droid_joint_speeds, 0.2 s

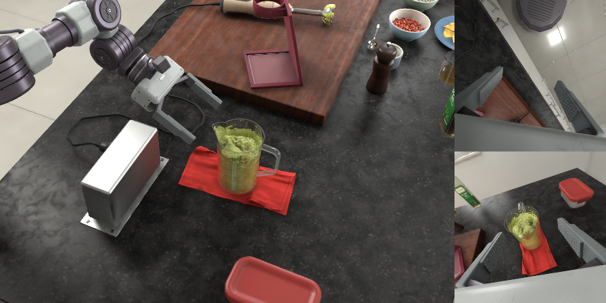R joints 137 51 -130 101 -83 -34 -1, 601 -523 184, 59 -65 -48, -74 -67 -1, 104. L joints 159 -4 -134 87 -40 70 -173, 446 -13 242, 0 0 -100, 0 100 0, 104. Torso joints 614. Camera 325 -1323 1025, 26 62 -74, 93 -36 2

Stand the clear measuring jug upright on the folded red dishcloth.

[0.69, 0.31, -0.28, 0.10, 0.01, 0.33, -0.51, 0.00, 0.00, 0.00, -0.01, -0.01, 0.00, 0.01, -0.01, 0.00, -0.003]
